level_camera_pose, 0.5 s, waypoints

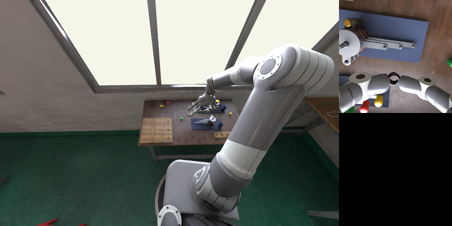R 254 698 524, 0 100 0, -100 0 -5, 10, tips 0 -20 158, 30 106 172, 0 14 160, -30 100 174. Base. Camera 1596, 0 81 59, 100 0 0
R564674381500600500400500495010t500500500i500500500m500500500r500500500 B500500500

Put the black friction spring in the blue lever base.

R578676376500600500400500491000t500503498i500506496m500496498
